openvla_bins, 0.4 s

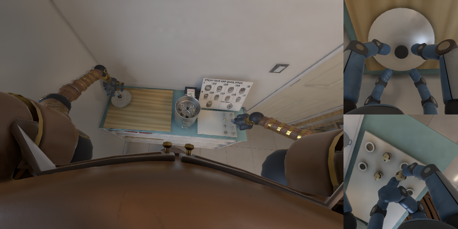R 570 79 992, 14 19 97, -36 92 -13, 96, tips 0 -141 158, 19 0 179, 0 -26 113, -19 0 180. L -520 -210 1099, 0 40 92, 64 71 -31, 64, tips 0 42 179, 41 0 179, 0 -41 179, -41 0 179. Base. Camera 1050, 0 -40 -92

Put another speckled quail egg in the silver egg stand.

107 93 64 127 130 132 124 128 128 128 128 128 128 128 128 128 128 128 128 128 128 128 128 128 128 83 128 128 128 128 128 128 128 128 128 128 128 128 128 128 128
